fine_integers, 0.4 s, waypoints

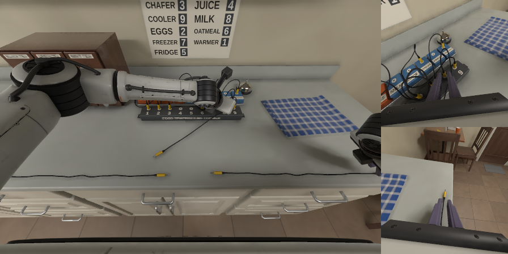R 316 -579 49, 0 -70 -71, -100 1 0, 17. L 594 -142 54, 59 -40 -70, -57 -82 0, 17. Base. Head 0 50. Camera 147 0 449, 64 0 -77, 0 -100 0
31574,-57865,4868,17547,-17703,7236,1671,59392,-14162,5396,25835,-8023,10854,1665,0,0,0,-14,8728

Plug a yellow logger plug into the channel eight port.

31583,-57867,4868,17547,-17706,7236,1671,56531,-12206,8900,25874,-8033,10784,1667,-11,5,0,-8,8723
